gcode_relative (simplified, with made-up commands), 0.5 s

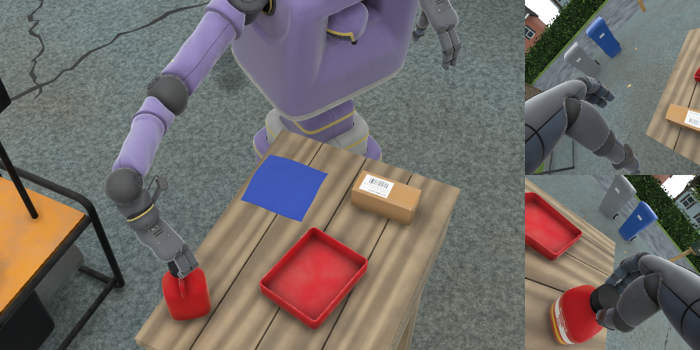R 508 -689 971, 3 -2 -100, 97 23 3, 33, tips 16 15 105, 26 64 106, 7 64 106. L 481 -32 1192, 0 0 -100, -100 0 0, 83, tips 17 11 104, 26 -92 107, 7 -92 107. Camera 1289 -881 2112, -58 30 -75, 52 85 -6

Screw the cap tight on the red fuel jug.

T1 G91 G1 X-0.1 Y-0.3 Z-8.8 A0.0 B0.0 C-14.7 S17.3
T1 M100 (thumb) -0.6 6.1 -2.3
T1 M100 (index) 0.0 -3.3 -2.1
T1 M100 (middle) 0.0 -2.9 -1.3
T2 G91 G1 X0.0 Y0.8 Z0.0
